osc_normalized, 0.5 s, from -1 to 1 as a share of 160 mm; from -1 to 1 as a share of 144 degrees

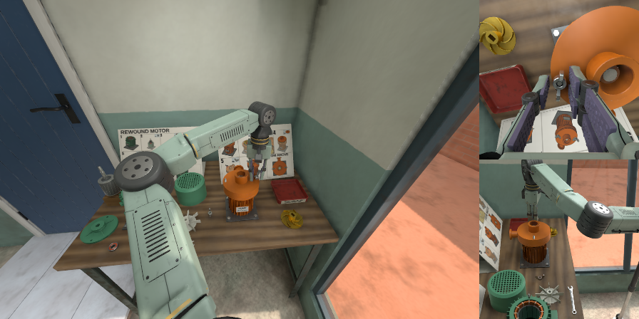R 719 -174 192, 0 0 -100, 30 95 0, 26. Base. Camera 243 -16 599, 82 -15 -56, -18 -98 0

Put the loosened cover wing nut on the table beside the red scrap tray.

[0.003, -0.001, 0.001, 0.000, 0.000, 0.203, 1.00, 0.000, 0.000, 0.000]
